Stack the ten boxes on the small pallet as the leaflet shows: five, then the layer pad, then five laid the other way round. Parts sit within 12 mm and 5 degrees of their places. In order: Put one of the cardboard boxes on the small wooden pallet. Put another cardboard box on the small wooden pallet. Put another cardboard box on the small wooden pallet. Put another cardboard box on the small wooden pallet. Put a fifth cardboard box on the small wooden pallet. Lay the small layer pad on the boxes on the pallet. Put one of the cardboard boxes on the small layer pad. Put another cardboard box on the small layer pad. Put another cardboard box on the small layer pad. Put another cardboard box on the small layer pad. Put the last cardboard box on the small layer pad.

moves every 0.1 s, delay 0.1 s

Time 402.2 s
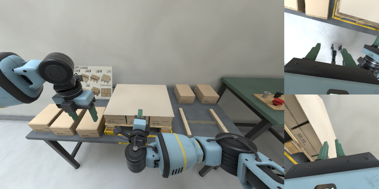C537 R498593343504516599516402515026e571580288 L443577319500600500600500496070e377533280

R514502497488503513504e514502497 L507506504
R514502498488504513500 L507506504
R514502497487504513503 L508505504
R514503496487505513500 L508505504
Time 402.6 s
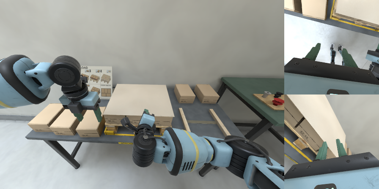C537 R504593341504535594536412532033e577582287 L446580320500600500600500495070e379534282

R514502496488506513504 L507506504
R515502497487507512500 L507506504
R514502496487507511503 L507506504
R514502496488507511500 L507506504
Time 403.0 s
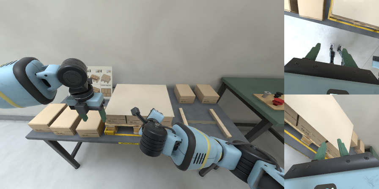C537 R510594339503554584555429543040e581585284 L449582322500600500600500496070e382535284

R514502496488508511504e506502497 L508506504
R514502496487508510500 L508506504
R514501496487509510503 L507506504
R514501495487510510500 L507506504
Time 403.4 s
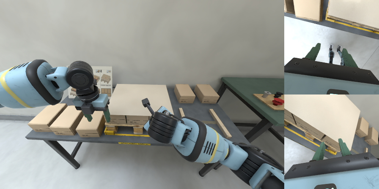C537 R517595337503571570573450547047e584587282 L453585324500600500600500496070e386536287

R513501495487510509504 L507505504
R514502495487510508500 L507505503
R514501495487511508503e503497501 L508506504
R514501495487511507500e509488505 L508506504
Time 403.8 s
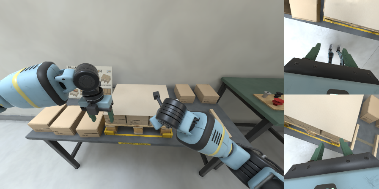C537 R522595335502583556584468544054e584588281 L456588325500600500600500496070e388537289

R514500495488511506504e513483506 L507506504
R514500495487512506500e514482505 L507506504
R514500495487512506503e514482505 L507505504
R514500495487512505500e515482505 L508506504
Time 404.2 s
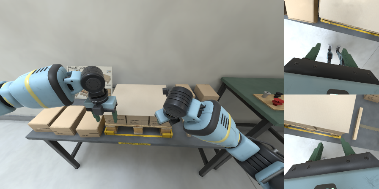C537 R529596333502592539593484532061e588582283 L459590327500600500600500496070e391538291

R514500494487512505504e514481504 L508506504
R514500494487513504500e514480503 L507505504
R514500495487513503503e513480503 L507505504
R514499495487513503500e512480502 L507506504
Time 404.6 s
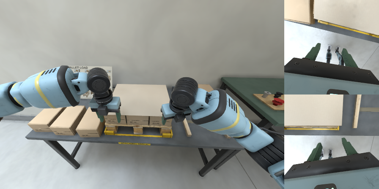C537 R535595330501598520599496515068e595574285 L462593329500600500600500496070e394539293

R514499495487513502500e512480501 L507506504
R511499495489510501500e510482501 L507505503
R508499496492508501500e507486501 L505504502
R505499498e504492500
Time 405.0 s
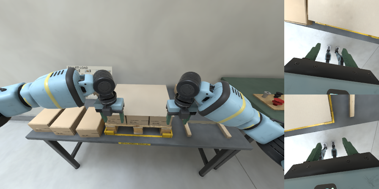C537 R540595328500600501600500497068e600564286 L466595331500600500600500496070e397541295

R502500499499501500503e502497500
hold
hold
hold
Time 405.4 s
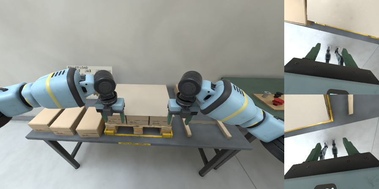C537 R541595327500600500600500496071e601563285 L466595331500600500600500496070e398541295

hold
hold
Re503490501
Re507480501
Re508476501
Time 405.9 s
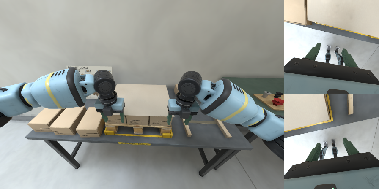C537 R541595327500600500600500496071e602559286 L466595331500600500600500496070e397541295

Re506476501
R500500501e505476501
Re505476500
Re502476501
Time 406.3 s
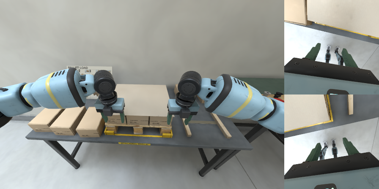C537 R541595328500600500600500496071e605548286 L466595331500600500600500496070e398541295

Re502481500
hold
hold
hold
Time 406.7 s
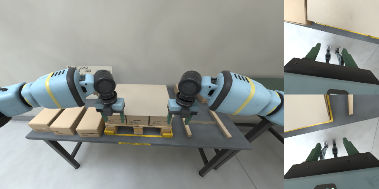C537 R541595328500600500600500496071e605543286 L466595331500600500600500496070e397540295

B502499500
B507497500
B514493500
B522489499
B529485499
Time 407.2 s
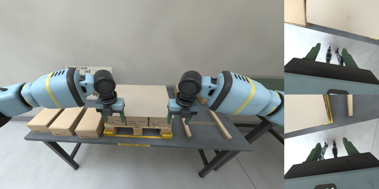C537 R541595328500600500600500496071e606543287 L466595331500600500600500496070e398541296

B535482499
B541480500
B547477499
B551474499
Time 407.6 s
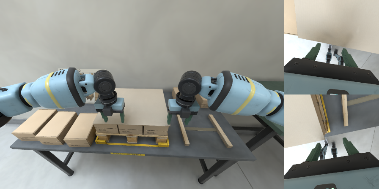C537 R541595328500600500600500496071e605543286 L466595331500600500600500496070e398541295

B555472499
B558471499
B561470499
B561469499
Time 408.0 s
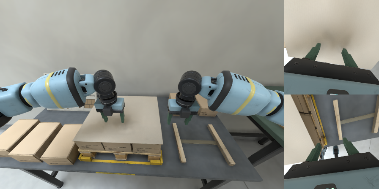C537 R541595328500600500600500496071e605543286 L466595331500600500600500496070e397541295

B562469499
B561469499
B560470499
B558471499
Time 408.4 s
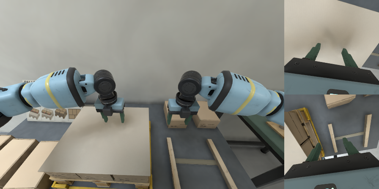C537 R541595328500600500600500496071e607543289 L466595331500600500600500496070e399540298

B555472499
B551474499
B546477499
R500499499 B541480499
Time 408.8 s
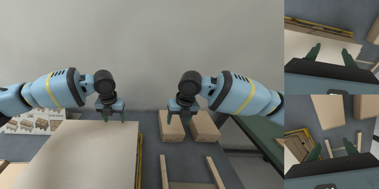C537 R541595327500600500600500496071e606543288 L466595331500600500600500496070e398540297

B535482499
B529485499
B522489499
B514493500
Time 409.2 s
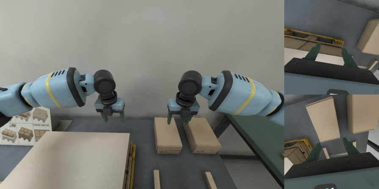C537 R541595327500600500600500496071e605543286 L466595331500600500600500496070e397540295

B507497500
hold
hold
hold
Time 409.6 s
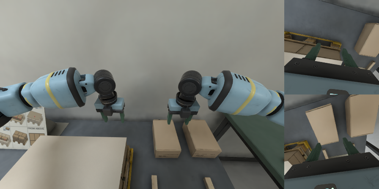C537 R541595328500600500600500496071e605543286 L466595331500600500600500496070e397540295

hold
R501500502 L502500499
R503501511 L508501489
R505501522 L517501478
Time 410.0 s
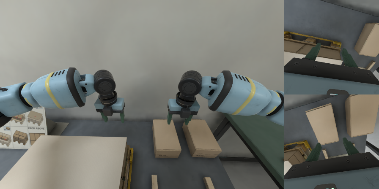C537 R541595328500600500600500496071e605543286 L466595330500600500600500496070e398540295

R506502532 L528501470
R506502538500499500500 L536501465500499500500
R502502537 L541502465e529499512
R498502533 L545502469e536498513
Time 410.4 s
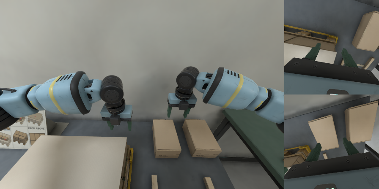C537 R544595341500600500600500496071e600544289 L477596318500600501600500496070e403541298

R494502529501499500500 L548502474499499499500e541500512
R491502525 L549503477
R490508519 L548508482
R489516515500499500500 L547515487500500500500
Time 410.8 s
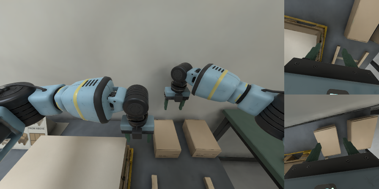C537 R541597354500600500600500497071e589544294 L498597306500600500600500498070e421541303

R489525511 L544525492
R490533508 L541533495e541516499
R490537505 L540537498
R491536502e488515501 L538535500501499499500
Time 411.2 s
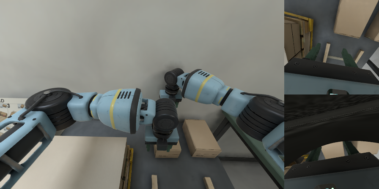C537 R537607359500600499600500498071e580549296 L517607302500600500600500498070e441547304

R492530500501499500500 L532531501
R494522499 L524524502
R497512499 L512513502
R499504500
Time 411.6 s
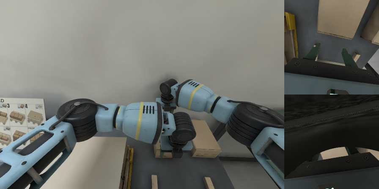C537 R533620359500600500600500499071e576555296 L532620302500600500600500499070e455555301

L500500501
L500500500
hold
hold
